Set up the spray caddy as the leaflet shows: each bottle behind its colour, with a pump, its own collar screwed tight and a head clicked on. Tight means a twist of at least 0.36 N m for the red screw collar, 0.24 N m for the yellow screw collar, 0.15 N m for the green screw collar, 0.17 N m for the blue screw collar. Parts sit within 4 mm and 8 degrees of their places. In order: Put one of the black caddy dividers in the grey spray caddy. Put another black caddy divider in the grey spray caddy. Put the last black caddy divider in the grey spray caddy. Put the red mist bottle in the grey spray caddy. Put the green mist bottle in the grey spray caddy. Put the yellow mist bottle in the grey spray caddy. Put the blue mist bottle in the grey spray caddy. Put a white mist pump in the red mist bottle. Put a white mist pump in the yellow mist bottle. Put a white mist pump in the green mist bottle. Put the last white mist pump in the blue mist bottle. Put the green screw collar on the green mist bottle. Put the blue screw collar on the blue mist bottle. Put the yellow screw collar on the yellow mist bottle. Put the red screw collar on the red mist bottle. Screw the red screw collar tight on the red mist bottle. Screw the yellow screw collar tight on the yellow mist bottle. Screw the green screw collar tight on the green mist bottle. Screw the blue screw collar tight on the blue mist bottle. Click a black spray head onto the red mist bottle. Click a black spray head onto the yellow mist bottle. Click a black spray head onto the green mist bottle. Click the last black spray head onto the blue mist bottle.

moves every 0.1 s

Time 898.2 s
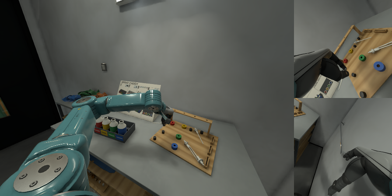C521 R601535173500600500582500557096t515488623i521606624m504606625e576545116 L523581370498598521428513431000t515462624i516442626m507456564e434548346 E555521

L450478511491494488500
L450478510492494488500e451499468
L450478510492494489500
L451479511491494489500
L451479511491494489500
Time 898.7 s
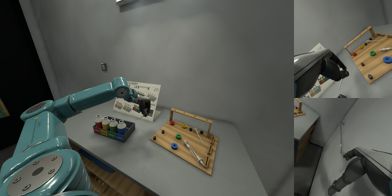C521 R601535173500600500582500557096t515488623i521606624m504606625e576545116 L497569375518598506440516421000t515462624i516442626m507455563e408548328 E555521

L450478510491494489500e475508471
L450479510491494489500e481510475
L450480510491494488500e485510478
L450479510491494488500e490509484
L450479510491494489500
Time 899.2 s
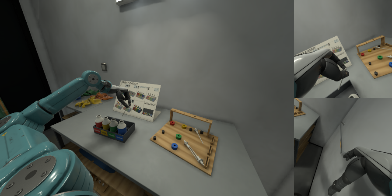C521 R601535173500600500582500557096t515488623i521606624m504606625e576545116 L473558379538592494452514414000t515462624i516442625m507455563e398553315 E555521

L451480510491494489500
L451480510492494489500
L451479510492494489500
L450479510491494489500
L451480510491494489500
